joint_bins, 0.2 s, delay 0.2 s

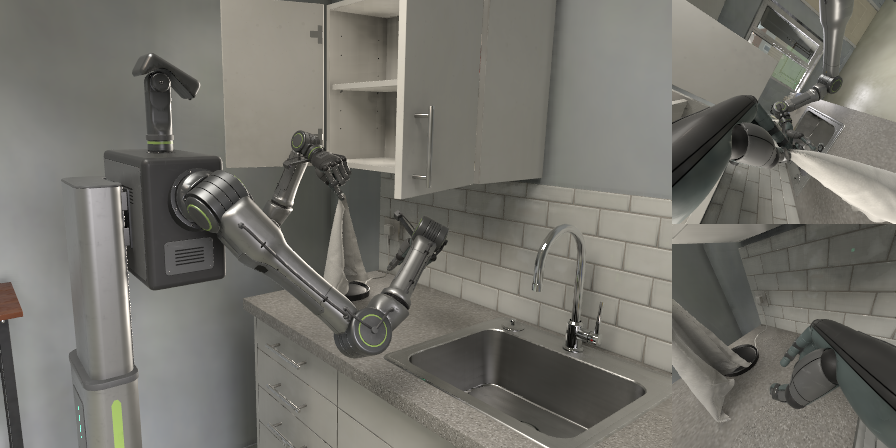R joints 32 30 100 72 -80 22, 669 -197 1108, -16 68 -72, 94 32 9, 19, tips 18 30 148, 18 81 150, 7 52 88, -12 48 78, -25 47 70. L joints 58 10 105 78 -102 -42, 601 -10 1292, 27 -44 -86, 33 88 -35, 0, tips 12 -49 149, 20 -62 150, 8 -53 75, -12 -51 67, -26 -49 61. Torso joints 831. Camera -367 -1329 1530, 57 80 -20, 81 -58 0

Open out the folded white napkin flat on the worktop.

138 123 94 140 111 101 42 128 128 128 128 128 128 128 128 128 128 128 128 128 128 128 134 128 129 129 120 108 0 128 128 128 128 128 128 128 128 128 128 128 128 128 128 128 128
